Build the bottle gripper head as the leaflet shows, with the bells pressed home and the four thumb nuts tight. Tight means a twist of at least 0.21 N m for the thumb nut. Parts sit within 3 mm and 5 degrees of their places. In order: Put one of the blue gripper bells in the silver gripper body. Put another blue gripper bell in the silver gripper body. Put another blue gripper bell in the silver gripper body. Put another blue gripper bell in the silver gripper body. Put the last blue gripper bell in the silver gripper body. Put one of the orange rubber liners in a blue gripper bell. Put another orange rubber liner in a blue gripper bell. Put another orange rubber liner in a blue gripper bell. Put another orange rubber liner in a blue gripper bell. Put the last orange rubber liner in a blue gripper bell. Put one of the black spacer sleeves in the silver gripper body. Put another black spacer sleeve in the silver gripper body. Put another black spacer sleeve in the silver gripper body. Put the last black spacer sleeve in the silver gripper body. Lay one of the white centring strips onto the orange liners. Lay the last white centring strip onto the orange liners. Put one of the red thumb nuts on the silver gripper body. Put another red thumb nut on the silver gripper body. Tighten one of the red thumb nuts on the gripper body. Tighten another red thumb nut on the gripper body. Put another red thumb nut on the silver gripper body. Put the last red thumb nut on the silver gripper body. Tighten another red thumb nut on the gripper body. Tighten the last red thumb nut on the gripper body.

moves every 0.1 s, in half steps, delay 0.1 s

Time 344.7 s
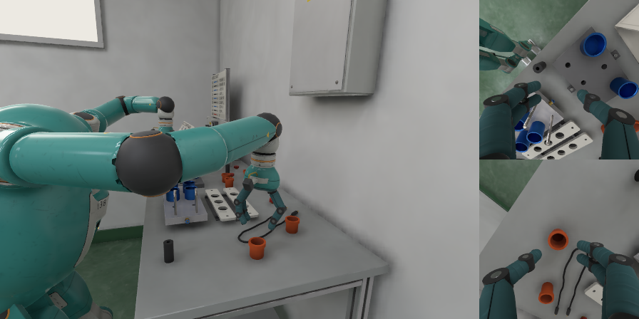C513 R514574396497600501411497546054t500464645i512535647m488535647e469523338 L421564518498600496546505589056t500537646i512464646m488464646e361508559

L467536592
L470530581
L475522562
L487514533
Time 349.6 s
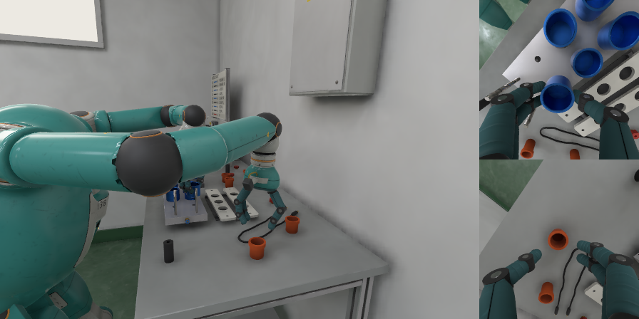C513 R514574396497600501411497546054t500464645i512535647m488535647e469523338 L463570452498600497546504589037t500526645i512472646m488473646e428517519

L500522500
L500522500500500503500
L499516499
L499516499
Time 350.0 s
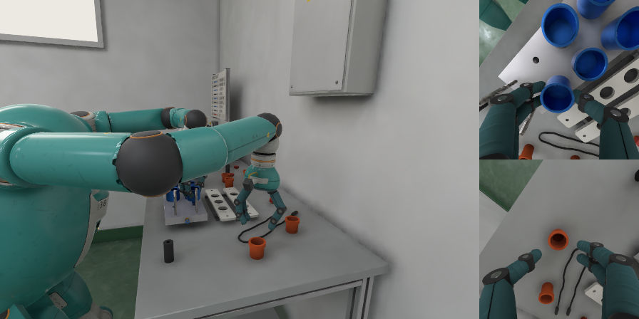C513 R514574396497600501411497546054t500464645i512535647m488535647e469524338 L463575452496600497546505589037t500526645i512472646m488473646e428519518

L500514500
L500508500
hold
hold
L500514500
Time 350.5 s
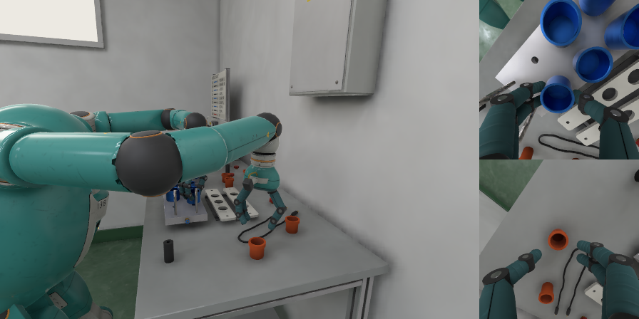C513 R514574396497600501411497546054t500464645i512535647m488535647e469524338 L463576451496600496546505589037t500526645i512472646m488473646e429520518

L499526501
L499532501
L499534501
L499532501
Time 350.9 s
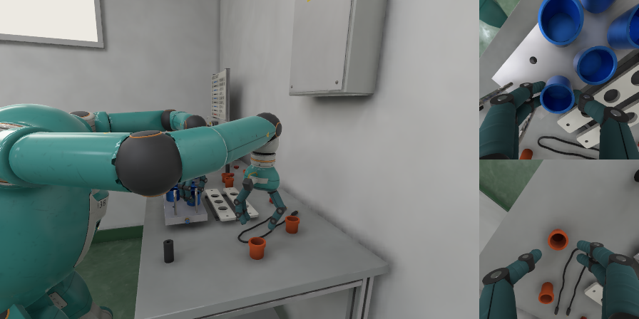C513 R514574396497600501411497546054t500464645i512535647m488535647e469523338 L463579451497600496546505589037t500526645i512472646m488473646e429521518

L499524501
L499516501
L499510501
L500502500
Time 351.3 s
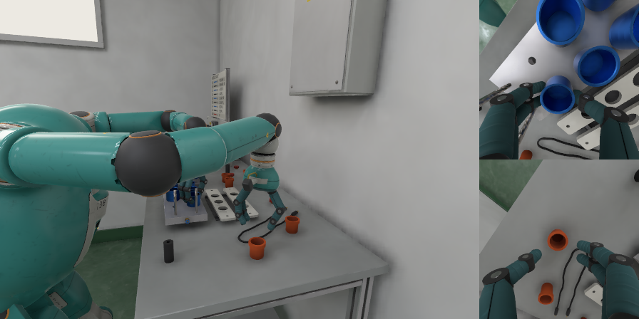C513 R514575396497600501411497546054t500464645i512535647m488535647e469524338 L463579452497600496546505589037t500526644i512473646m488473646e429522519

L500496500
L500496500
hold
hold
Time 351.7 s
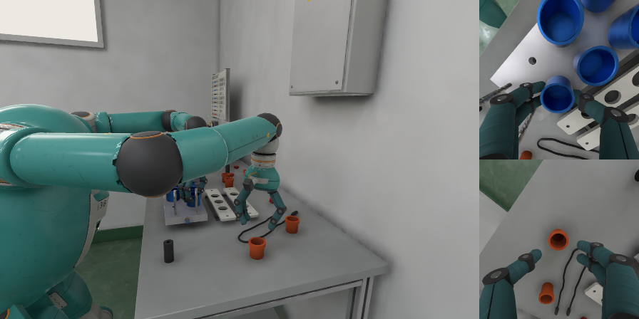C513 R514574396497600501411497546054t500464645i512535647m488535647e469524338 L463579452496600497546505589037t500526645i512472646m488473646e429522518

hold
Lt500478492i500518495m500518495
Lt500492498i500506499m500506499
Lt500501500i500499500m500499500
L500492500t500502500i500498500m500498500
L499468501t500503500i500497500m500497500
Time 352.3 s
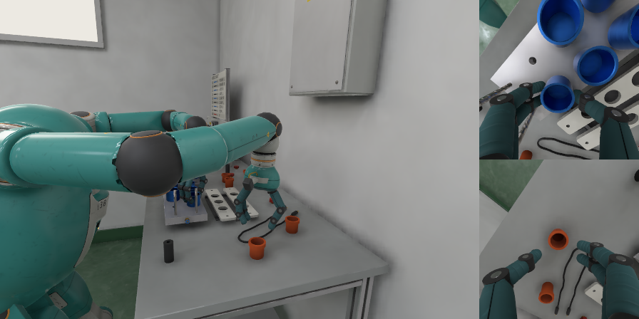C513 R514574396497600501411497546054t500464645i512535647m488535647e469523338 L463579452496600497546505589039t500528645i512471647m488472646e429522518

L498444507t500499500i500500499m500500499
L496444528500498500500t500504500i500496500m500496500
L493452549500496500500t500506500i500495500m500495500
L489464574500496500500t500507500
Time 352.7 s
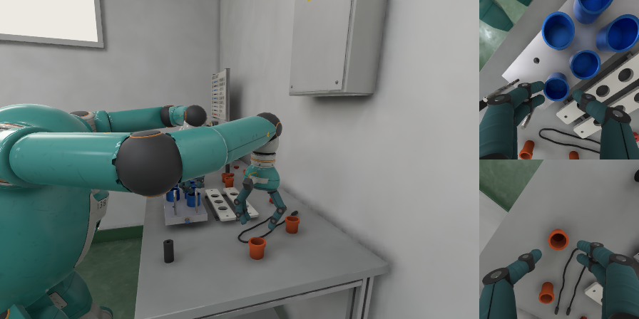C513 R514574396497600501411497546054t500464645i512535647m488535647e469523338 L463569454497600497545505589043t500530645i512469646m488470646e427516520

L487474590500496500500m500497500
L486478598501494501500m500498500
L486478598501494501500
L485478597500494500500
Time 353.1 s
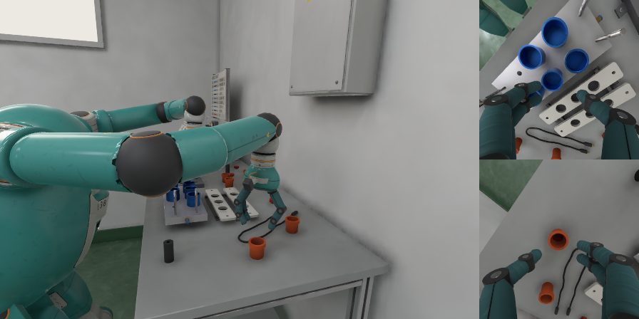C513 R514574396497600501411497546054t500464645i512535647m488535647e469523338 L459561475497600496541504591055t500536645i512465646m488465646e413513537

L485480600500494500500e435484553
L486480601501494501500
L485482600501494501500
L485498600500494500500
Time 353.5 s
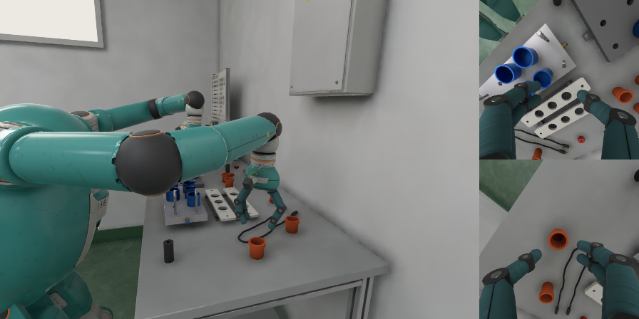C513 R514574396497600501411497546054t500464645i512535647m488535647e468523338 L456557494497600496538504592055t500536645i512465646m488465646e402510545

L486512598501494499500
L485526597
L485532594500496500500
L485536594500494500500
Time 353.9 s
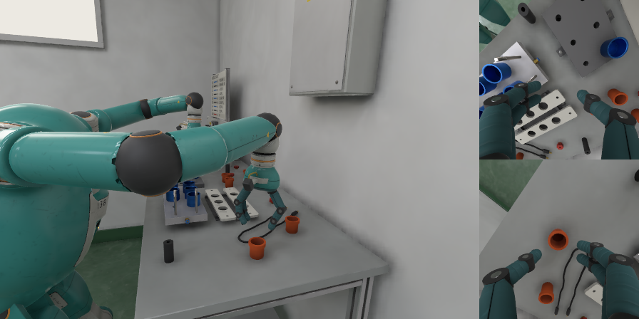C513 R514574396497600501411497546054t500464645i512535647m488535647e468523338 L452559516498600496534504594055t500536645i512465646m488465646e389512553

L486536596503494500500
L485536594503494500500
L485536591501494499500
L489530577
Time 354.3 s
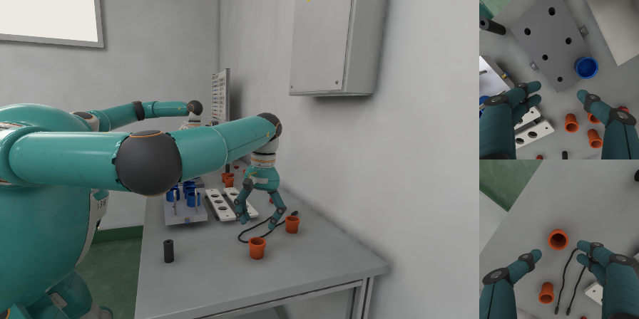C513 R514574396497600501411497546054t500464645i512535647m488535647e468523338 L449567537498600496530504595055t500536645i512465646m488465646e378514558

L492522560500496500500
L495512534
hold
hold
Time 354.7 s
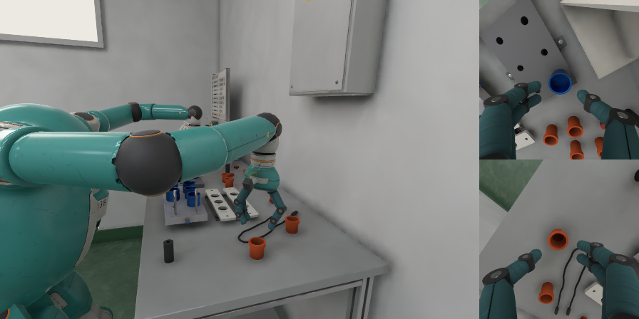C513 R514574396497600501411497546054t500464645i512535647m488535647e468523338 L447572550499600496527504596055t500536645i512465646m488465646e373515559

hold
L500502500
hold
R500510500 L499512499
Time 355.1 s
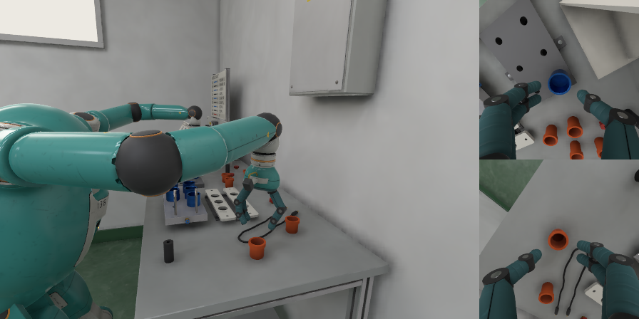C513 R514574396497600501411497546054t500464645i512535647m488535647e468523338 L447572550499600496527504596055t500536645i512465646m488465646e373515559

R499528499 L499534499
R499542499 L500544500
R500546497 L500540500
R501542499 L500532500
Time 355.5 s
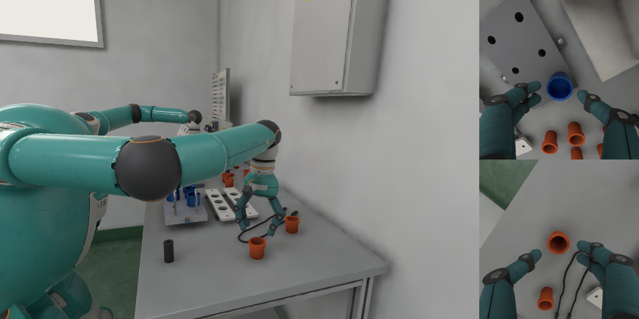C513 R514580396497600501411497546054t500464645i512535647m488535647e468526338 L446578550498600496527504596055t500536645i512465646m488465646e373518559

R500540500 L499532501e503502500
R500528500t500508501i500491500m500491500 L499524501t500492500i500508500m500508500
R499514499t500503500i500497499m500497499 L500510500501502499500t500489500i500512500m500511500
Rt500512498i500490498m500490498 Lt500498500i500502500m500502500
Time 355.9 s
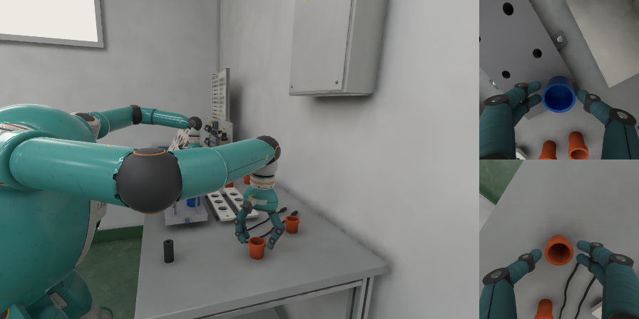C513 R514588396497600501411497546051t500466645i512534647m488534647e468530338 L446585550498600496527504596052t500535645i512466646m488466646e374519559

R501500499t500505500i500495500m500495500 L500500500500500500500t500489497i500509498m500509498
Lt500478493i500517495m500516496
Rt500506499i500496500m500496500 Lt500470489i500523493m500522494
Rt500518494i500488496m500488496 Lt500473490m500521494
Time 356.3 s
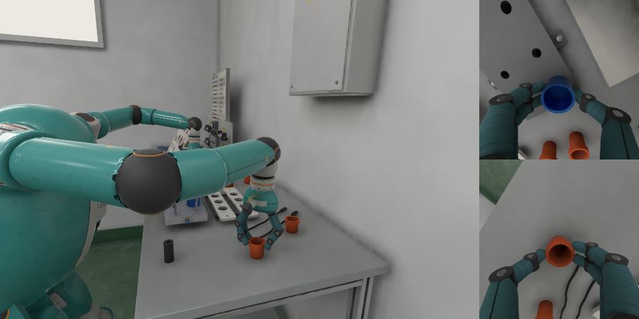C513 R514588396497600501411497546039t500472645i512527647m488527647e468530337 L446585550499600497528503596039t500528644i512472646m488473646e373519559

Rt500527488i500480493m500480493 Lt500472488i500524492m500522493
Rt500523491i500482494m500482494 Lt500472489
R496484504t500520493i500483495m500482495 L499482499
R487456512t500514495i500486496m500485496 L500452497
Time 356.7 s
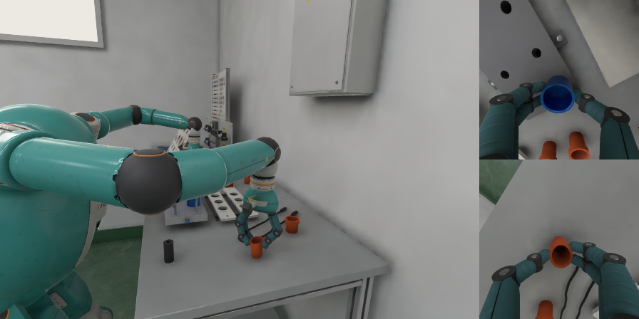C513 R514588396497600501411497546025t500480643i512522645m488523645e468530337 L447585550499600497528503596038t500527644i512472646m488473646e373519559

R470436527t500509498i500492498m500491498 L501434483
R451436547t500505499i500496499m500495499 L499434457500502500500
R445444555t500502500i500499500m500498500 L501438435500504500500
R452454548t500501500i500500501m500499500e506474519 L501444421499504501500
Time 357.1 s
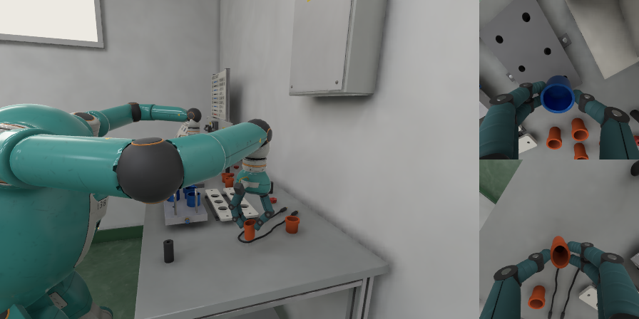C513 R507576402497600501411497546024t500480644i512520645m488521645e469525339 L446573546499600497528503596038t500527644i512472646m488473646e373515559

R467470532t500499500i500501501m500500501 L501450411499504501500
R485486513t500499500i500501500m500501500 L501452408500504500500
Rt500499500i500501500 L501450408500506500500
Rt500499500i500501500 L501450408
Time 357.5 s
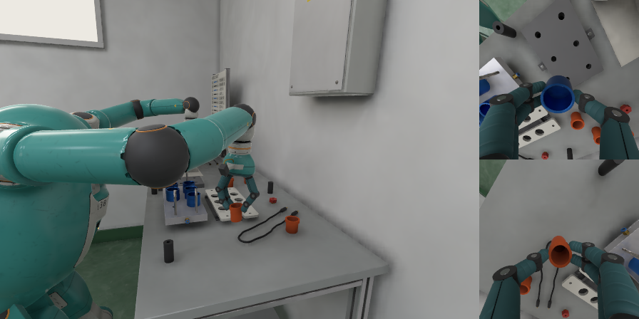C513 R500569409497600501411497546029t500477645i512523646m488523646e470522342 L447562527499600497531503595038t500527644i512472646m488473646e379512557

Ri500501500 L501452408497504500500e545480478
Rt500502500i500499500 L499454406497506500500e548474473
Rt500505499i500497499m500496499 L500464404500506500500
Rt500508498i500494499m500494499 L500480401500506500500
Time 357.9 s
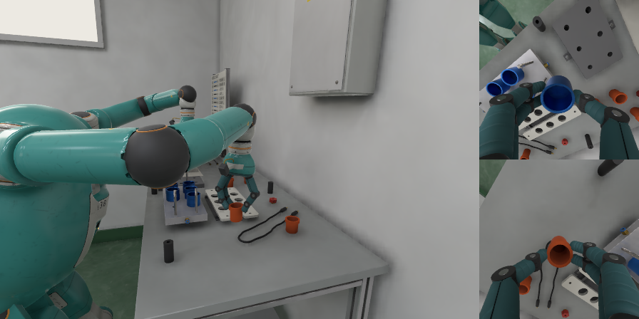C513 R500569409497600501411497546033t500475645i512524646m488524646e470522342 L447551507499600497535503594038t500527644i512472646m488473646e389507552

R500502500 L500498398499506501500
L500514398499506501500
Rt500506498i500496499 L500524401
Rt500504499i500497499m500497499 L500524401499504499500
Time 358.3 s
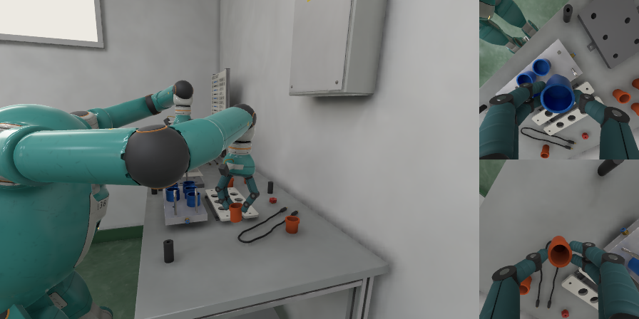C513 R500570409497600501411497546030t500476645i512523646m488524646e470522342 L447550484498600497539503592038t500527644i512472646m488473646e403506544

Rt500503500i500499500m500498500 L498526399499506499500
Rt500501500m500499500 L500528398499506499500
Ri500501500 L501534405499506501500
Rt500501500m500499500 L500546414499506501500
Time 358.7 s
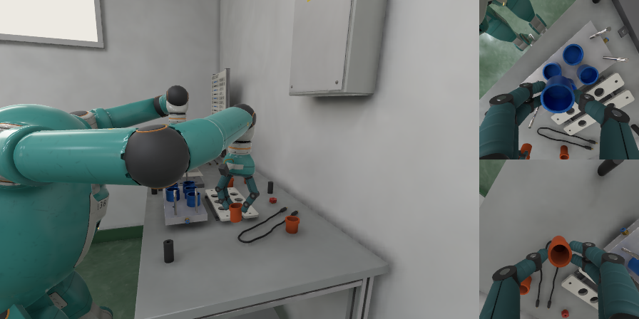C513 R500570409497600501411497546031t500476645i512524646m488524646e470522342 L447556462499600497543503590038t500527644i512472646m488473646e418507531

L499556433
Rt500501500m500499500 L498558459499502499500
L498546480
hold
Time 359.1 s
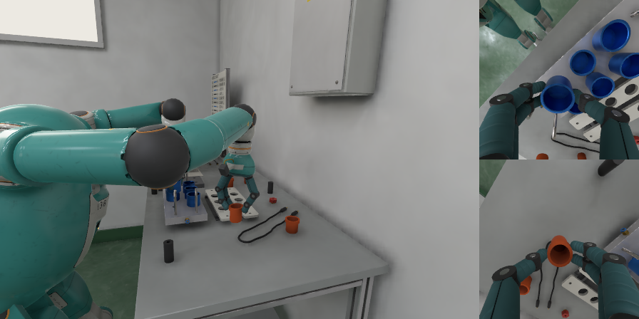C513 R500570409497600501411497546034t500474646i512525646m488525647e470522342 L447569447498600497545503589038t500527644i512472646m488473646e427514519

L500504500
hold
hold
Rt500502499m500498499 L501510501501500501500
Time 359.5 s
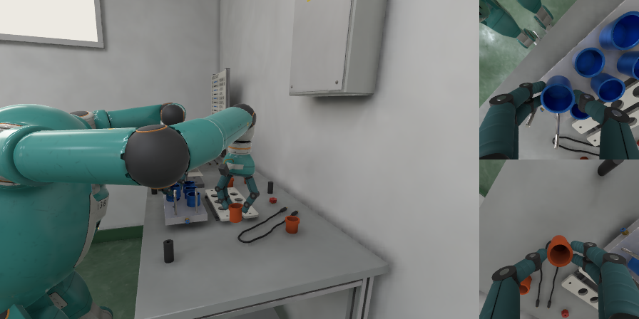C513 R500569409497600501411497546034t500474646i512525646m488525647e470522342 L448570446498600497545503589038t500527644i512472646m488473646e427514519

L500522503
L500524503501500501500
Rt500505499i500497500m500496499 L500518500
Rt500508498i500494499m500494499 L500514500
